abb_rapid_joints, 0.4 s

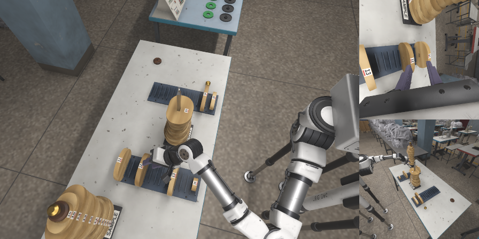R joints -84 75 88 124 -45 -74 39, 756 182 232, 65 15 -74, 73 14 67, 35. Torso joints 674. Base. Camera 586 399 1057, 11 -47 -88, -97 -25 1
MoveAbsJ [-84.3,74.6,87.7,124.0,-45.4,-73.7,38.8], vmax, fine, tool0;
g_MoveTo 35.5;
Set_torso [673.5];
Set_base [0.0,0.0,0.0];

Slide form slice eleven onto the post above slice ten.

MoveAbsJ [-69.4,79.5,84.2,102.1,-63.7,-78.1,51.4], vmax, fine, tool0;
Set_base [-0.1,-0.2,0.0];
